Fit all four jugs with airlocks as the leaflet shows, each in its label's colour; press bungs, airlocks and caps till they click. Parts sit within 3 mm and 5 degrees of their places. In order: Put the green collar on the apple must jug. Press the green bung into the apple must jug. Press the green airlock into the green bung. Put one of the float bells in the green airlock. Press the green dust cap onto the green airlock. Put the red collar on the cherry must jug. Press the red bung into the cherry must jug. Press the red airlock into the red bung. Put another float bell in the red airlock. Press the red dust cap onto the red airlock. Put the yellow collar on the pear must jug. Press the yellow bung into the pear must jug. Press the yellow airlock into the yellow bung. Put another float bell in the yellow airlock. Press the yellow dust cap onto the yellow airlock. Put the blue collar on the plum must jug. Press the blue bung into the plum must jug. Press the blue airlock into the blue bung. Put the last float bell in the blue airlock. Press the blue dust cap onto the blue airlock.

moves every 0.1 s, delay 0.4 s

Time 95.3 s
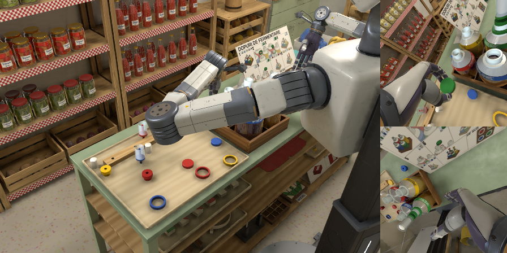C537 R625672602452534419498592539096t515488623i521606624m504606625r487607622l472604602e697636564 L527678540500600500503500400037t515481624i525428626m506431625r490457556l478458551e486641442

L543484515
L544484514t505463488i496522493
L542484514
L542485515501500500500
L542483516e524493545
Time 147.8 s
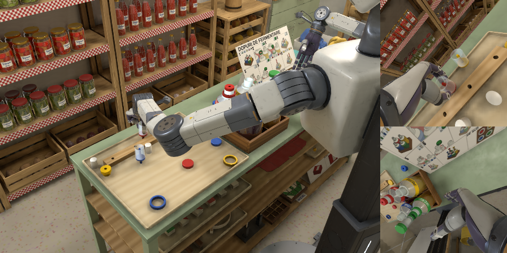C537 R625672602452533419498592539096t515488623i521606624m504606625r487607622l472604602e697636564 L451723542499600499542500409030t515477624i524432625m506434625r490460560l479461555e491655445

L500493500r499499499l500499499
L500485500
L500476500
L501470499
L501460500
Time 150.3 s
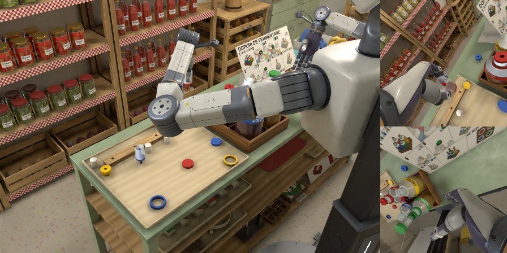C537 R625672602452533419498592539096t515488623i521606624m504606625r487607622l472604602e697637564 L502665554500600500519500402029t515477624i524432626m506434625r490457556l478458550e487643454

L547496515500505498500
L545499515500505498500
L540504515500504499500
L530513512e511506517
L518519508
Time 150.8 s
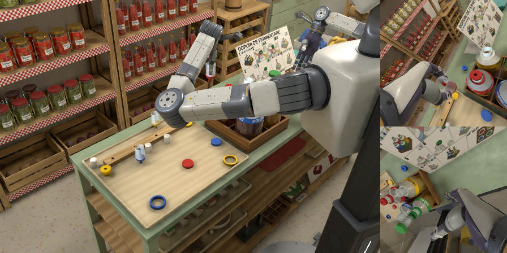C537 R625672602452533419498592539096t515488623i521606624m504606625r487607622l472604602e697637564 L525661561503600500509500400029t515477624i524432626m506434625r490457556l478458550e491647469

L508520503
L504517500500501499500
L501510500
hold
L500500500
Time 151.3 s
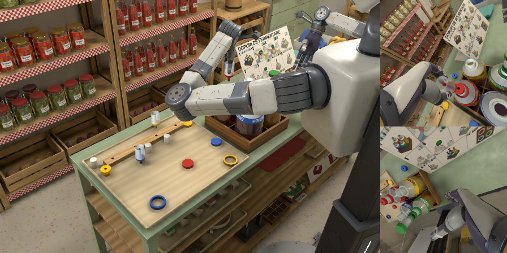C537 R625672602452533419498592539096t515488623i521606624m504606625r487607622l472604602e697636564 L542665568504600500504500400029t515477624i524432626m506434625r490457556l478458550e498650480

hold
hold
hold
L500500501
L500500502
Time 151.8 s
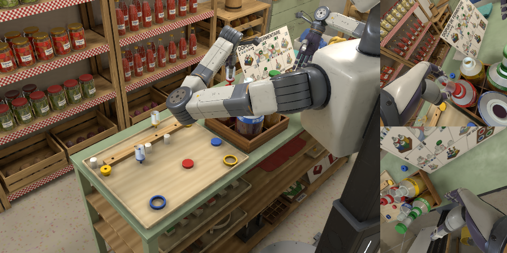C537 R625672602452533419498592539096t515488623i521606624m504606625r487607622l472604602e697636564 L544670568505600500503500400029t515477624i524432626m506434625r490457556l478458550e498652479

L500501502
hold
L500502500
L500503500
L500504500
L500504500
L500503500
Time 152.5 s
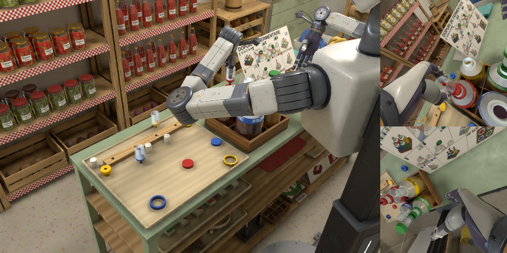C537 R625672602452533419498592539096t515488623i521606624m504606625r487607622l472604602e697636564 L544670568505600500503500400029t515477624i524432626m506434625r490457556l478458550e499652479

L500503500
L500503500
L500503500
L500503500
L499503500
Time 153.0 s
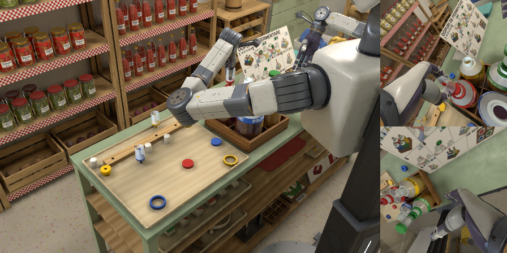C537 R625672602452533419498592539096t515488623i521606624m504606625r487607622l472604602e697636564 L544672568505600500503500400029t515477624i524432626m506434625r490457556l478458550e499653479

L499503500
L500501500t502472491
hold
hold
L500500500
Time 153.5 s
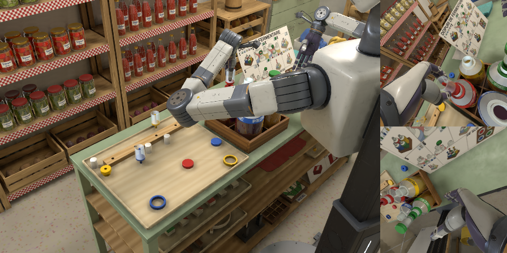C537 R625672602452533419498592539096t515488623i521606624m504606625r487607622l472604602e697636564 L544673568505600500503500400029t515477624i524432626m506434625r490457556l478458550e499654478

L500501500
L500502500
L500503500
L500503500
hold
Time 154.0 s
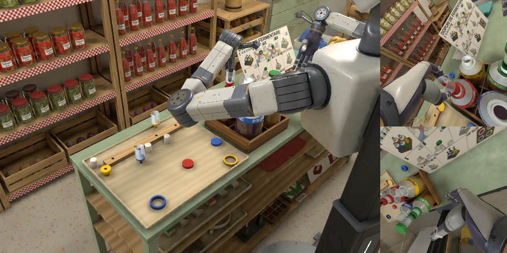C537 R625672602452533419498592539096t515488623i521606624m504606625r487607622l472604602e697636564 L544674568505600500503500400029t515477624i524432626m506434625r490457556l478458550e499654478

L499502500
L499502500
L500503500
hold
L500503500
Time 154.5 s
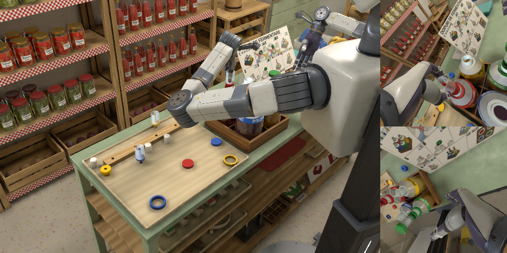C537 R625672602452533419498592539096t515488623i521606624m504606625r487607622l472604602e697636564 L544675568505600500503500400029t515477624i524432626m507434625r490457556l478458550e499654478

L500504500
L499504500t503471490i498518494
L499505500t503467488i497519493m499513494
L499506500t504464486i497521492m499515494
L499506500t504462485i497522492m499516494
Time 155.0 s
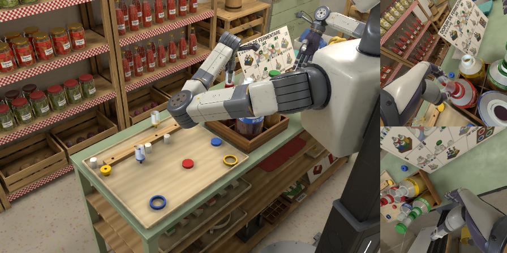C537 R625672602452533419498592539096t515488623i521606624m504606625r487607622l472604602e697636564 L543676568505600500503500400029t515477624i524432626m507434625r490457556l478458550e499655478

L499507500t505462485
L499508501
hold
L499509501
L499510501
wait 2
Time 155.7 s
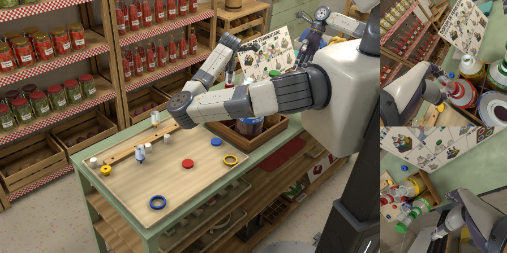C537 R625672602452534419498592539096t515488623i521606624m504606625r487607622l472604602e697636564 L544676568505600501503501400028t514477624i525433625m506435625r490457556l478458550e499655477

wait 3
L499509501
L499507501
L499505501
L499504501
L500502500
L500500500
L500499500
Lt506462484i495522492
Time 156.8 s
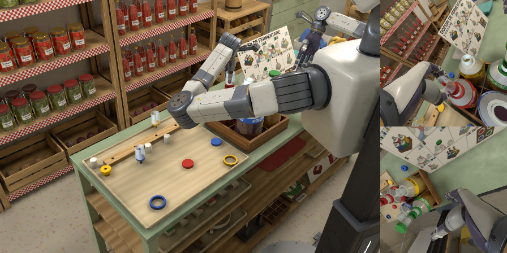C537 R625672602452534419498592539096t515488623i521606624m504606625r487607622l472604602e697636564 L544676568505600500503500400028t514477624i525433625m506435625r490457556l478458550e499655478

hold
L500498500t506465487i496521493m500514494
Lt505471490i497518494m500511495
L499497500t505468488i497520493m500513494
L500497500t505464485i497522492m499515493
Lt506462485i497523492m499516493
hold
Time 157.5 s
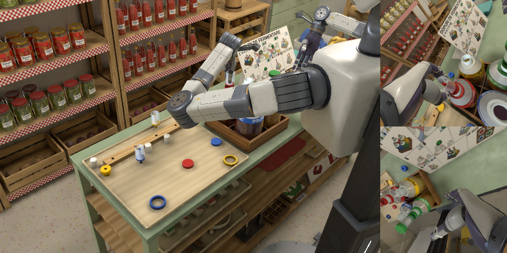C537 R625672602452533419498592539096t515488623i521606624m504606625r487607622l472604602e697636564 L544676568505600500503500400028t515476624i524432625m506434626r490457556l478458550e499655478

hold
hold
hold
L500500500
hold
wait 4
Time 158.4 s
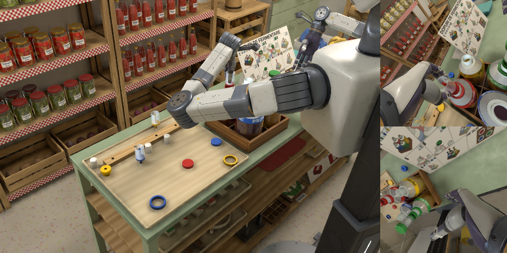C537 R625672602452533419498592539096t515488623i521606624m504606625r487607622l472604602e697636564 L544675568505600500503500400028t515476624i525432626m506435625r490457556l478458550e499655478

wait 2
Lt503472491i497517495m500511496
Lt501492498i499505499m500503499
Lt500501500i500499500m500499500
Lt500503500i500497500m500497500
Lt500505500i500495500m500494500
Lt500512499i500486499m500484499r500501502l500501501
Lt500509500i499489500m500486500r500502506l501502505
Lt500505500i499494500m501492500r500502505l501503505
Lr500503505l501502506
Lt500498500r500502503l500500503
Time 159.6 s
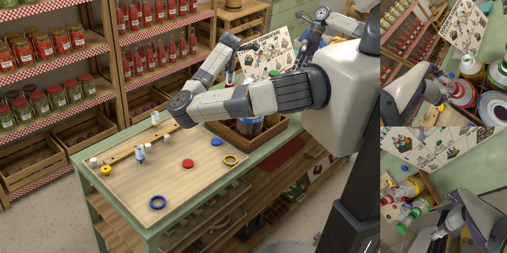C537 R625672602452533419498592539096t515488623i521606624m504606625r487607622l472604602e697636564 L543675568505600500503500400037t515481624i525428626m506430626r490457556l478458550e499655478

Lr500501503l500500503
hold
Lr500500502
Lr500499502l500500501
hold
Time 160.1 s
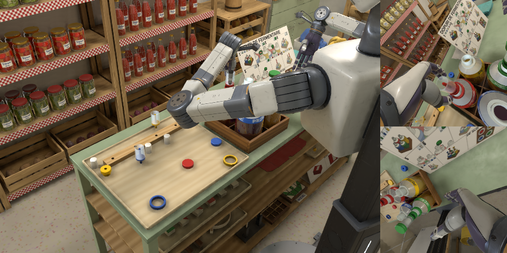C537 R625672602452533419498592539096t515488623i521606624m504606625r487607622l472604602e697636564 L544675568505600500503500400053t515487624i524419626m507420625r490461563l478460557e499655478

hold
L500496500
L500488501
L500478501
L500472501
L496469498
L491471495500500501500
L480483490
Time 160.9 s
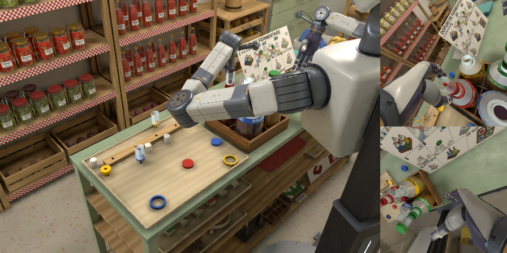C537 R625672602452533419498592539096t515488623i521606624m504606625r487607622l472604602e697636564 L544674568505600500503500400052t515487624i524419626m507420625r490460566l478461559e499654478

L469498485500500502500
L460510481500500502500
L456516480500500502500
L455518480500500502500
L456518480500500502500
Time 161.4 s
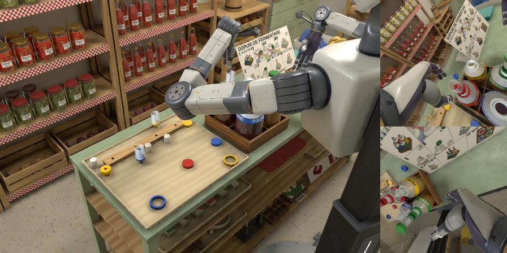C537 R625672602452533419498592539096t515488623i521606624m504606625r487607622l472604602e697636564 L540660567504600500503500400052t515487624i524419626m507420625r490460566l478461559e497648480

L458520480500500502500
L460523479500501501500
L463526479500502501500
L465528480500503500500
L466530482500503500500
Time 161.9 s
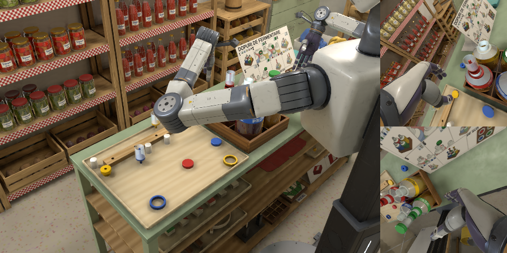C537 R625672602452533419498592539096t515488623i521606624m504606625r487607622l472604602e697636564 L518668557501600500503500400052t515487624i524419626m507420625r490460566l478461559e490647461

L464531483500503500500e498492474
L464531484500503500500
L463532482500503500500
L467534481500503500500
L470536481
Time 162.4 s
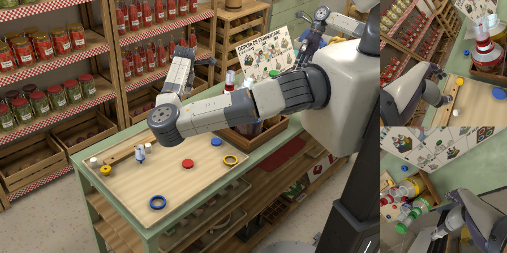C537 R625672602452533419498592539096t515488623i521606624m504606625r487607622l472604602e697636564 L499681548500600500499500400052t515487624i524419626m507420625r490460566l478461559e487645443

L477539484501501500500
L484542487
L491542492
L496539496
L499531500
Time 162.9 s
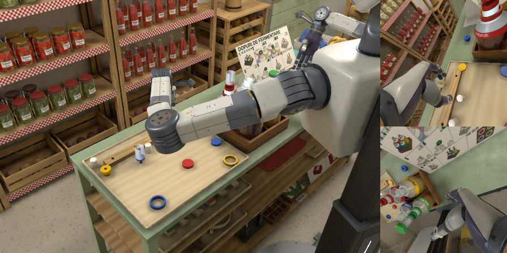C537 R625672602452533419498592539096t515488623i521606624m504606625r487607622l472604602e697636564 L482698539500600500495500400052t515487624i524419626m507420625r490460566l478461559e487643434

L500524500
L501514501
hold
hold
hold
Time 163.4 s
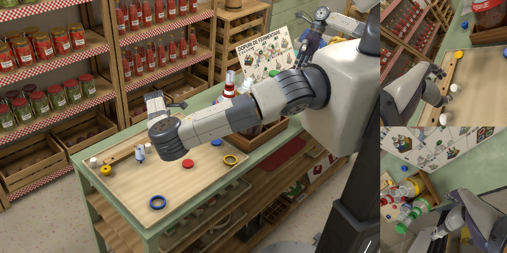C537 R625672602452533419498592539096t515488623i521606624m504606625r487607622l472604602e697636564 L477717535500600501494501400052t515487624i524419626m507420625r490460566l478461559e489649433

hold
L500503500
L501506500
L502509500
L502511501
L501511501
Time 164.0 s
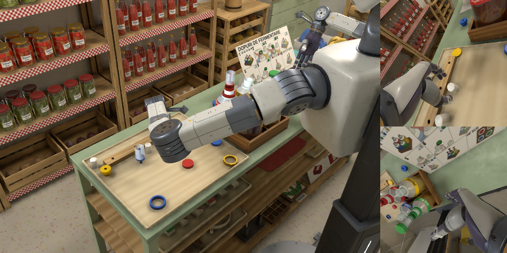C537 R625672602452533419498592539096t515488623i521606624m504606625r487607622l472604602e697636564 L477721535500600501494501400052t515487624i524419626m507420625r490460566l478461559e490651434

L500510500
L500507500
L501506500
hold
hold
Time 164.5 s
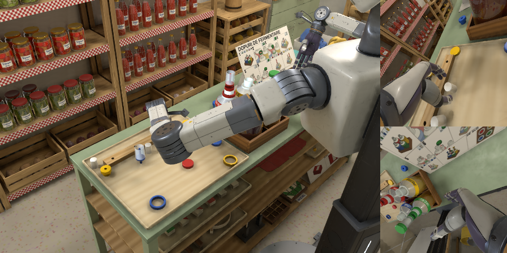C537 R625672602452533419498592539096t515488623i521606624m504606625r487607622l472604602e697636564 L478725536500600501494501400052t515487624i524419626m507420625r490460566l478461559e491653435

hold
Lt500495501i500505500m500505500
hold
Lt500495500i500505500m500505500
Lt500495500i500506500m500505500
Lt500496500i500506500m500505500
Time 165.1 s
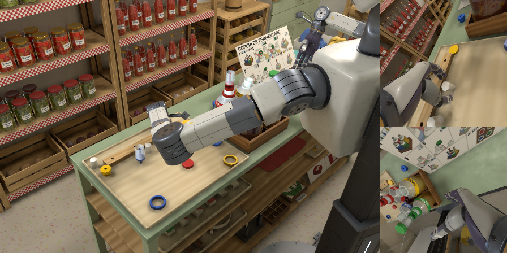C537 R625672602452533419498592539096t515488623i521606624m504606625r487607622l472604602e697636564 L478727536500600501494501400052t515487624i524419626m507420625r490460566l478461559e491655435

Lt500496500i500506500m500505500
Lt500495500i500506500m500505500
Lt500495500i500506500m500505500
Lt500495500i500507500m500505500
Lt500495500i500507500m500505500
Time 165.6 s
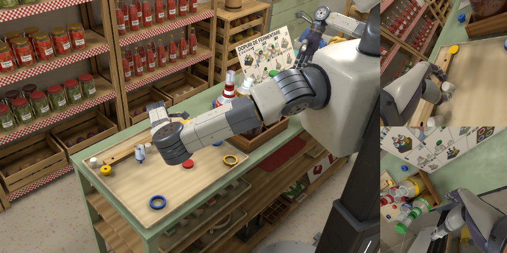C537 R625672602452533419498592539096t515488623i521606624m504606625r487607622l472604602e697636564 L478727536500600501494501400037t515480625i524428626m507427625r490460566l478461559e491655435

Lt500494500i500507500m500505500
Lt500499500i500502500m500505500
Li500501499m500506500
Lt500495499i499505499m500501500
Lt501489498i499507499m500501499r500500499
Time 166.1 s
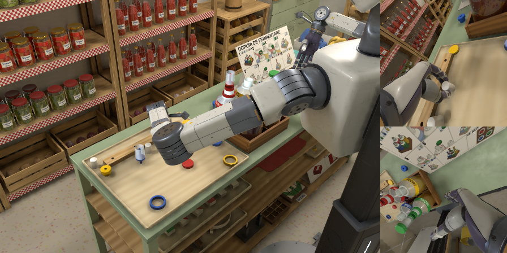C537 R625672602452533419498592539096t515488623i521606624m504606625r487607622l472604602e697636564 L478727536500600501494501400023t515474625i524437626m506435625r490460566l478461559e491655435

Lt501486497i499507498m500502498r500500497l501500497
Lt501488497
Lm499504498r500500497
Li499507498r500500497l501499498
Ll501499498
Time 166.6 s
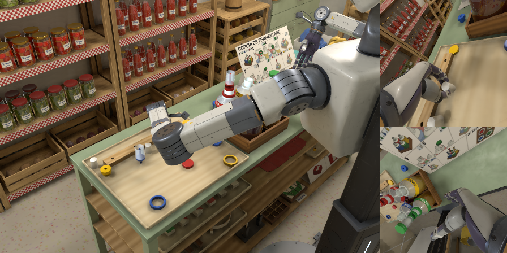C537 R625672602452533419498592539096t515488623i521606624m504606625r487607622l472604602e697636564 L478727536500600501494501400019t515473625i524439626m507438626r490460566l478461559e491655435

L500496500t502489497m500504498r500500497l500500498
L500490500i498508497r500499497l500500498
L499482500l500500498
L500475500m500504499r500499497l500499498
L501466500t502488497i498508498r500499498l500499498
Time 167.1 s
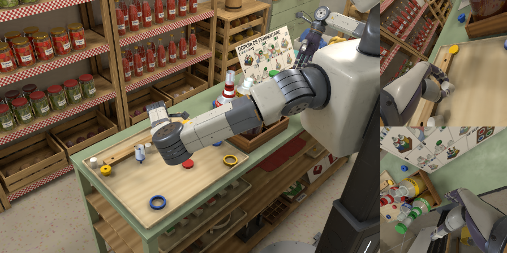C537 R625672602452533419498592539096t515488623i521606624m504606625r487607622l472604602e697636564 L478727536500600501494501400018t514471625i525439626m506438625r490460561l479460555e491655435

L500459501
L501455501r500499499l500499499
L503453502i498509497r500499499e493478497
L509454505499500500500t503487497
L517457509499499500500m500505498r499499499
